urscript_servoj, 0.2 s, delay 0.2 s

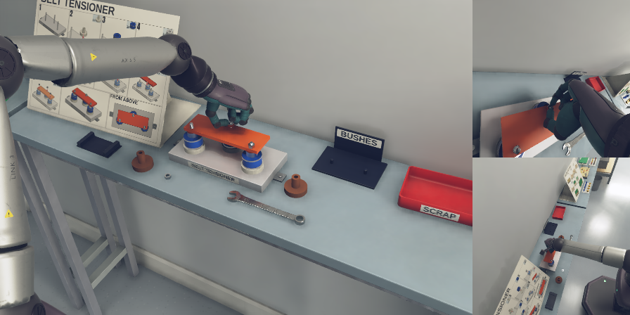R joints -32 38 -39 82 -3 40 48, 661 1 959, -1 2 -100, 76 -65 -2, 2, tips 18 34 105, 18 58 108, 7 45 64, -10 42 57, -22 41 52. Torso joints 606. Base. Camera -100 -523 1641, 64 43 -64, 52 -85 -6
servoj([-0.5543, 0.6672, -0.6728, 1.4242, -0.0531, 0.6965, 0.8357])
rq_move(248)
set_thumb([0.018, 0.034, 0.105])
set_index([0.018, 0.058, 0.108])
set_middle([0.007, 0.045, 0.064])
set_ring([-0.010, 0.042, 0.057])
set_little([-0.022, 0.041, 0.052])
set_torso([0.606])
set_base([0.000, 0.000, 0.0000])

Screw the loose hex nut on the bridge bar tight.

servoj([-0.6005, 0.9688, -0.8865, 1.0234, 0.0466, 1.3579, 1.5404])
rq_move(254)
set_thumb([0.018, 0.043, 0.102])
set_index([0.021, 0.046, 0.102])
set_middle([0.007, 0.045, 0.063])
set_ring([-0.010, 0.042, 0.056])
set_little([-0.022, 0.042, 0.051])
set_base([0.000, 0.000, 0.0001])
